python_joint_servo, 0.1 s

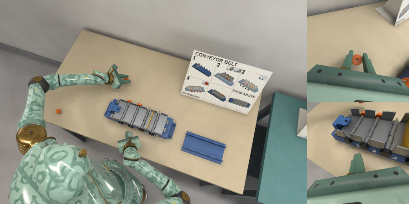R joints 51 30 -87 128 32 -71 -114, 355 47 59, 44 62 -65, 81 -58 0, 0. L joints 68 57 -85 91 59 -26 -147, 611 281 55, 69 -34 -64, -43 -90 1, 29. Torso joints 350. Base. Camera 232 -245 1219, 29 24 -93, 64 -77 0
right.servo_j([0.886, 0.518, -1.517, 2.228, 0.558, -1.231, -1.991])
right.gripper.move(0.000)
left.servo_j([1.178, 0.991, -1.482, 1.587, 1.033, -0.460, -2.562])
left.gripper.move(0.029)
torso.move(0.350)
base.move(0.000, 0.000, 0.000)

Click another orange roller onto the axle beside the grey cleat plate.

right.servo_j([0.756, 0.507, -1.395, 2.235, 0.565, -1.287, -2.070])
left.servo_j([1.176, 0.979, -1.467, 1.602, 1.018, -0.515, -2.501])
left.gripper.move(0.019)
